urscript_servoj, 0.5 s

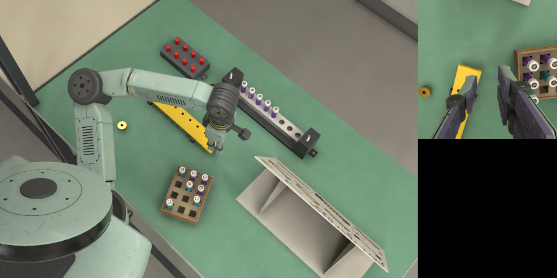R joints -45 109 67 116 63 101 8, 596 -120 151, 1 0 -100, -100 -9 -1, 25. Torso joints 612. Base. Camera 76 -358 1367, 38 20 -90, 52 -85 3
servoj([-0.7882, 1.9027, 1.1672, 2.0176, 1.0977, 1.7620, 0.1405])
rq_move(201)
set_torso([0.612])
set_base([0.000, 0.000, 0.0000])

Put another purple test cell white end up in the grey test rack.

servoj([-0.9612, 1.8725, 1.0998, 2.3331, 1.0241, 1.6760, -0.1153])
set_base([0.000, 0.000, 0.0003])
